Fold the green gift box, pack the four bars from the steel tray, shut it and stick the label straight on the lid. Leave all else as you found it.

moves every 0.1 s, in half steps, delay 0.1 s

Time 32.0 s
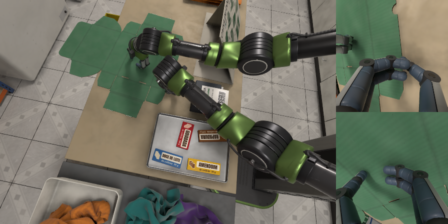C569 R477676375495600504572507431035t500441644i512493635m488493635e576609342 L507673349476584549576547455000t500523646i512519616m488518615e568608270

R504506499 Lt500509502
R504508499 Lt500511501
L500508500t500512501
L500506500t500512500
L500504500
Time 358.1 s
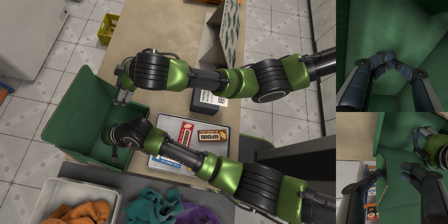C569 R465632315450585485510489401034t500474646i512525647m488525647e577606316 L459675286484598509401483501000t500499641i512498643m488499645e563612245

R465490480475524511500
R461490486475524511500
R461494489478524511500
R459494493485516507500
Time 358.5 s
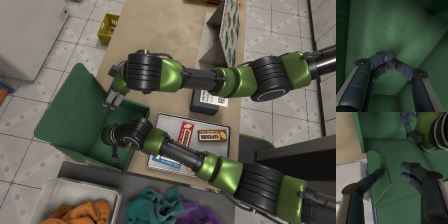C569 R459630311441579481496474404034t500474646i512525647m488525647e574602315 L459675286484598509401483501000t500499641i512498643m488499645e563612245

R459498493
R458498497
R459502501
R460502503t500501499
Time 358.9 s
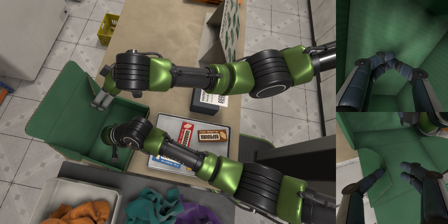C569 R452629310437575480490467406033t500474646i512525647m488525647e569594315 L459675286484598509401483501000t500499641i512498643m488499645e563612245

R463504503
R474504504
R487502503
Rt500499501
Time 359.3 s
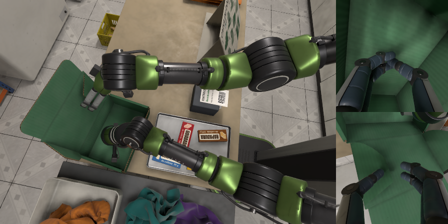C569 R446629310437575480490467406032t500475645i512525647m488525647e564584315 L459675286484598509401483501000t500499641i512498643m488499645e563612245

hold
hold
Rt500498501
R502502499
